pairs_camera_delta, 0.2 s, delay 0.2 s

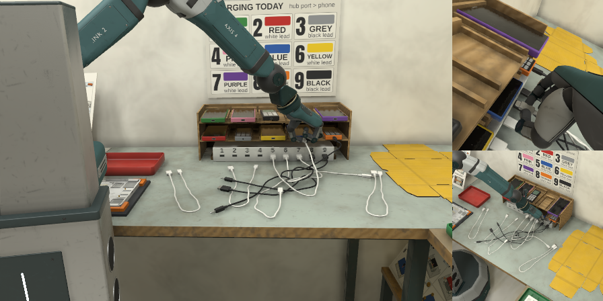R 224 -19 1079, -2 80 60, 100 6 -4, 0, tips 17 35 106, 19 55 107, 6 45 63. Base. Camera 1178, -3 -96 -29

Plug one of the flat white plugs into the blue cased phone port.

position x=-1 y=+7 z=-23 rotation rx=+0.1 ry=+1.8 rz=+0.6 thumb thumb_x=+3 thumb_y=+20 thumb_z=-12 index index_x=+4 index_y=-18 index_z=-12 middle middle_x=+0 middle_y=+0 middle_z=+0 | base forward=+0 left=+0 turn_left=+0.0
